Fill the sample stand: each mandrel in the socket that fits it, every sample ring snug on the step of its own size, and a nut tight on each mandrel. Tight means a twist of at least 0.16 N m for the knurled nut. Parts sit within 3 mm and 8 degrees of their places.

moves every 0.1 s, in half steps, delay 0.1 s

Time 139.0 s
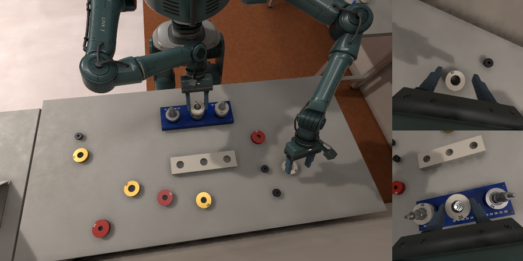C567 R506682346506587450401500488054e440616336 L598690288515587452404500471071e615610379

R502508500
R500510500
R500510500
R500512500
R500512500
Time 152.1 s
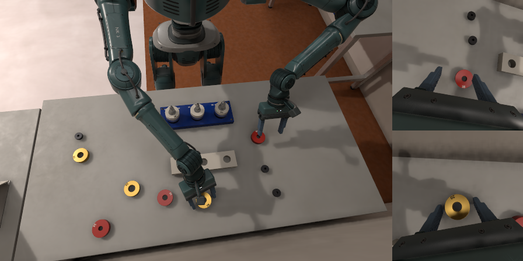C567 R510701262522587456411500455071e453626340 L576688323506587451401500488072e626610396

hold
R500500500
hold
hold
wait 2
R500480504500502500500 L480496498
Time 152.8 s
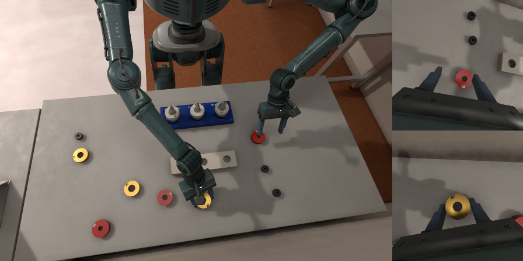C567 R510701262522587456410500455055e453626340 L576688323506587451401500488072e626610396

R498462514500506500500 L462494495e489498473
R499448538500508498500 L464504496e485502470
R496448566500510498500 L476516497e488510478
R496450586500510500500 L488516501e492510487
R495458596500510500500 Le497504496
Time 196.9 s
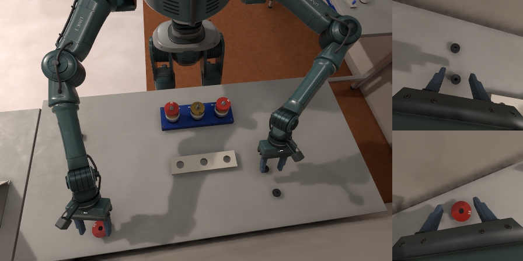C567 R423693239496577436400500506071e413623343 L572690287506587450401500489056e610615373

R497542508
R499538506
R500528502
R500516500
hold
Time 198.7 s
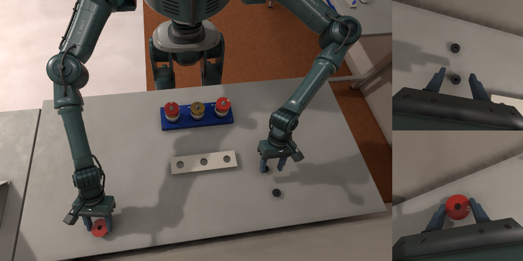C567 R423697242496577436400500505055e412625344 L572690287506587450401500489056e610615373

R552462569500496500500
R561470578500496500500
R567474583502496500500e464478518
R567476583502496500500e472482515
R565478582500496500500e478490513
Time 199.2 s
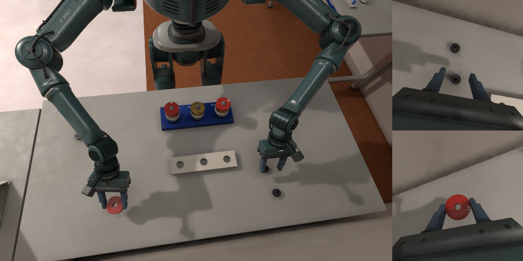C567 R440687262498577436400499502055e396616351 L572690287506587450401500489056e610616373

R566476585500496498500
R566476585502496500500
R567478583502496500500
R567478583500496500500
R566478585500496500500e513498490
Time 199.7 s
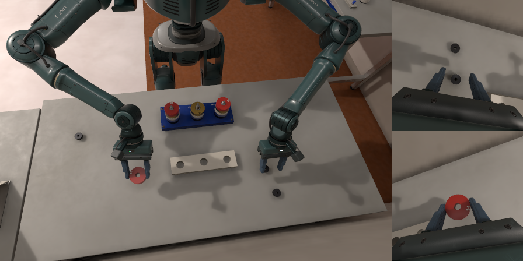C567 R458681285501576436400500498055e394616352 L572690287506587450401500489056e610615373

R566478585502496500500
R567478583502496500500
R567480583502496500500
R566478585500496500500
R566476585500496500500e556504468
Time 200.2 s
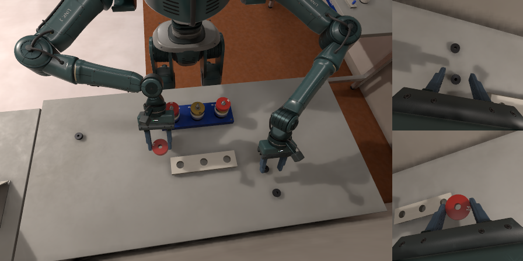C567 R476675308504577436400500494055e402617347 L572690287506587450401500489056e610615373

R565478582500496502500
R565478582500496502500
R566478585502496500500e586508470
R566478585502496500500e601484468
R565482582e616460470
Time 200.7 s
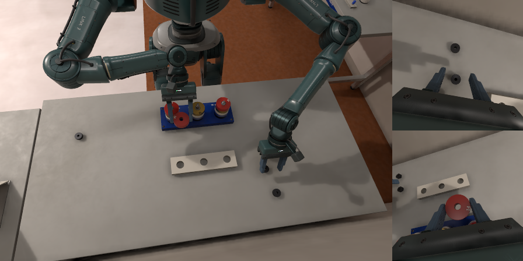C567 R492669329506577436400500491055e419619340 L572690287506587450401500489056e610616373

R554500571500498500500e607456479
R542520553500496500500e588466490
R522532531e559474497
R509534511e531478498
R502522502502500500500e514486500
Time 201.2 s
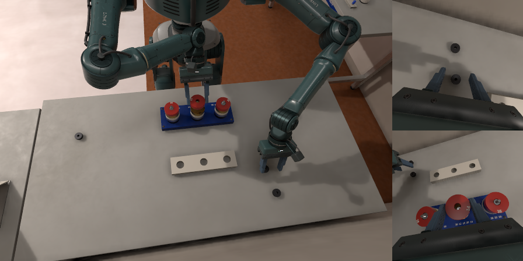C567 R505671345507576436401500488055e445610335 L572690287506587450401500489056e610616373

R500508500
hold
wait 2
R500500500
hold
R502502498
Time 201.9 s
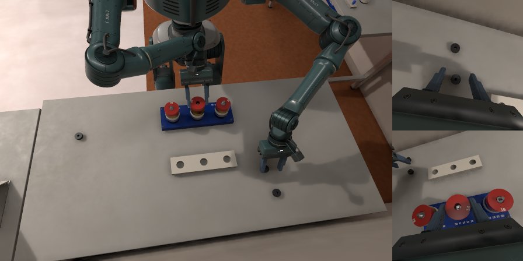C567 R506674345507577436401500488055e446608335 L572690287506587450401500489056e610615373

R502506498
R502508500
R500510500
R500510500
R500510502
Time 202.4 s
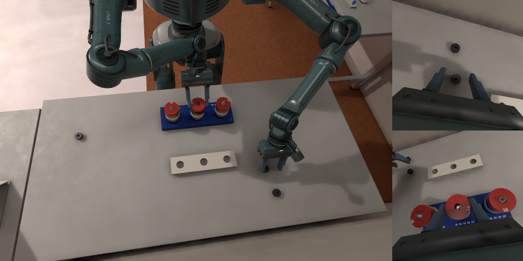C567 R506675345507576436401500488055e447609336 L572690287506586450401500489056e610615373

R500500500500500500500
hold
hold
hold
hold
hold
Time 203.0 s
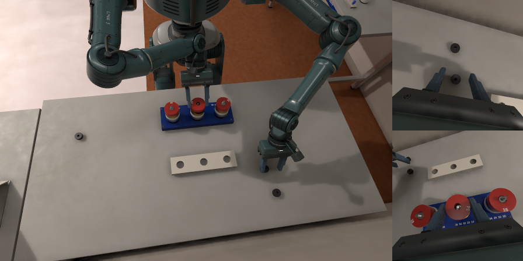C567 R506675345507576436401500488055e447609336 L572690287506587450401500489056e610615373

R500502500
R500504500
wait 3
R500500500500500500500
hold
hold
R500496500
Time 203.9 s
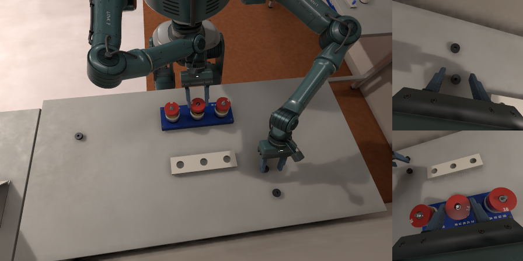C567 R506676345507577436401500488055e447610336 L572690287506587450401500489056e610615373

R500494500
R500494498
R500496498
R500500498
R500506498
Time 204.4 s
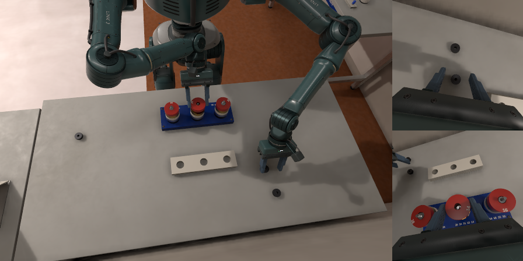C567 R506675345507576436401500488055e446609336 L572690287506587450401500489056e610615373

R500510500
R500510500502500500500
R500500500500500500500
hold
R500500500500500500500
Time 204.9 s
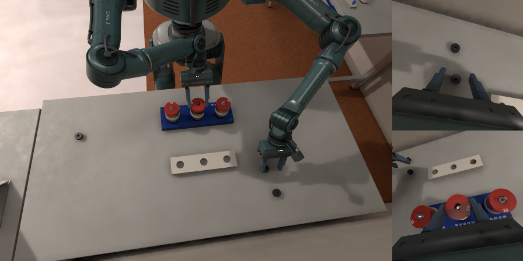C567 R506675344508576436401500488055e446609336 L572690287506587450401500489056e610616373

hold
R500500500
hold
hold
R500502500502500500500
R500504500
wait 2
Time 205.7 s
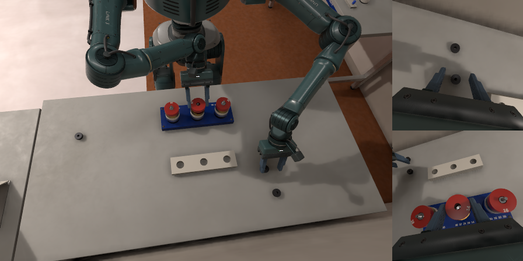C567 R506675345507577436401500488055e446610336 L572690287506587450401500489056e610615373

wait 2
R500500500
R500498502
R500496504
R498498504
R500504502
R500508502
R500508500
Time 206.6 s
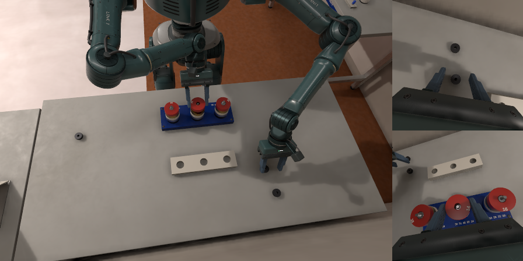C567 R506676345507577436401500488055e446610336 L572690287506587450401500489056e610615373

R500508500
R500510500
R500510500
R500510500
R500508500
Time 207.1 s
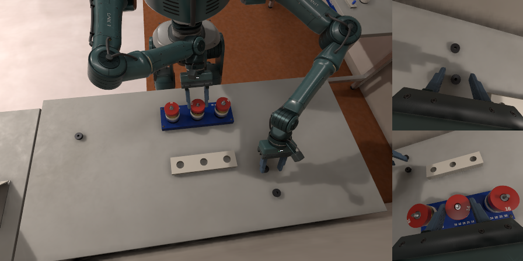C567 R506678345507577436401500488055e447612336 L572690287506587450401500489056e610615373

R500508500
R500508500
R500508500502500500500
R500500500500500500500
R500500500502500500500
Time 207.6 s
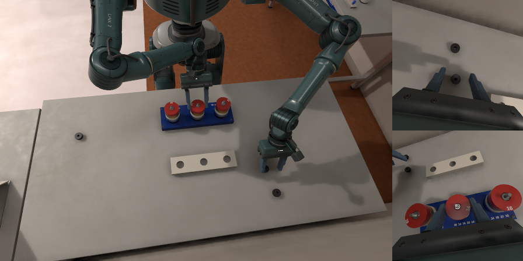C567 R506679345508576436401500488055e447612336 L572690287506586450401500489056e610615373

hold
hold
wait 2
R500500500500500502517 L500502500
L500512504
R500502500502502500500 L497524510
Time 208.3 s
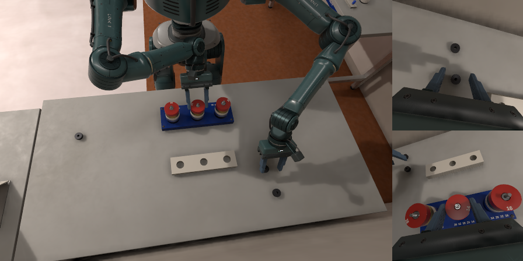C567 R506679345507577436401500488059e447612336 L572690287506586450401500489056e610616373

L495536511
R500498500500500500500 L495542507
R500482500 L500538504
R500464500 L500528502500500500463
R500460500 L500516502
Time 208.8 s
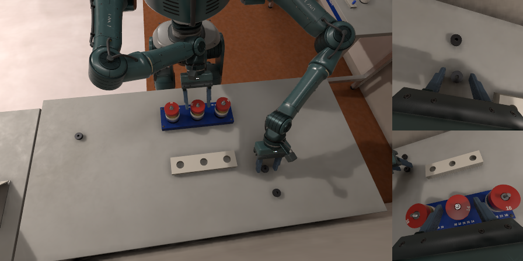C567 R506677345507577437401500489072e446610336 L571700289506587450401500489056e608621373

R500466500
R500478500
hold
R500500500
hold
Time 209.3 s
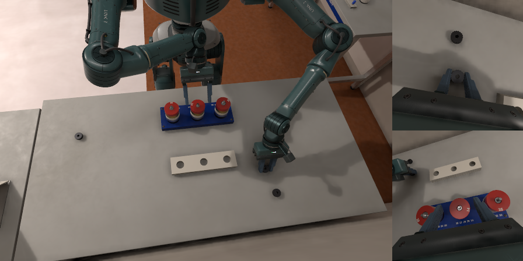C567 R506670345507577437401500489072e445608335 L571701290506587450401500489029e608621373

hold
hold
R487496494502506500500 L498480502500496500500
R469492488502510498500 L495458507500494500500
R442494479502512498500e438486499 L483438524500492500500
R419500470504514500500e415482504 L470430545500488500500
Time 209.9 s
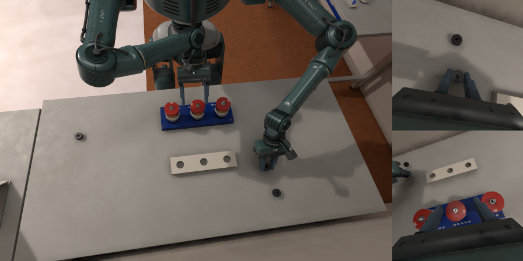C567 R499669343504578438400501495072e438607335 L570693292508587450401500485029e610618375

R407504467504514500500e398486512 L461426556500488500500
R403508466502514498500e389488521 L456432563500490500500
R402510464502516498500e390484531 L453436569500490500500e508472503
R404508464504516500500e393484539 L451438571502488500500e502480498
R403508466504516500500e396486548 L449444572502488500500e493480489
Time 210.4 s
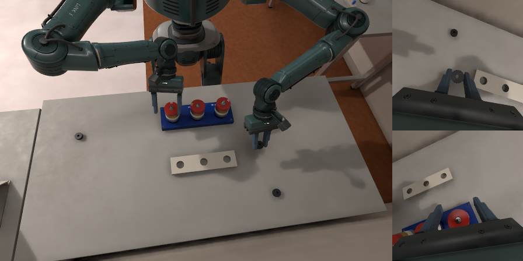C567 R475671334496580440400502508072e414603340 L559676308512586451403500475029e614612377

R401508470504516500500e400488559 L446452578502488500500
R399508472504516500500e405490567 L446462582502486500500
R398510474504518498484e413492574 L444472584502486500500
R398510478504518498500 L441484586500488500500
R397508482504516500500 L441496586500488500500
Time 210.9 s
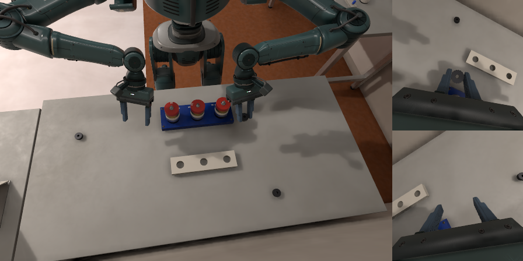C567 R445674326487583446403502525062e382600361 L543665332518586453407499463029e608609370

R399508486502516500500 L442508584502488500500e439522452
R399508488502518498500e442514594 L447516576502490500500e432502449
R397510490504518498500 L466524550502492500500e446484461
R394510493504516500500 L483528524e466484478
R396506496504516500500 L495520509502498500500
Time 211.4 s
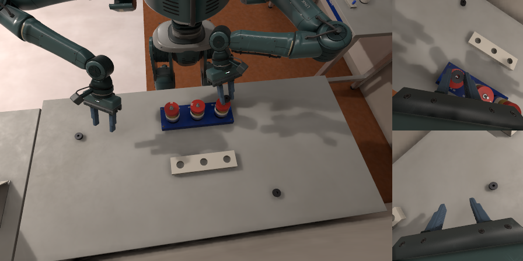C567 R416677324480585451408501540056e368603387 L532669348522586455410500455029e594609360

R398508498504516500500
R398516498502516500500 L500500500
R403526498504516500500
R424536497504514498500
R446544498502510498500
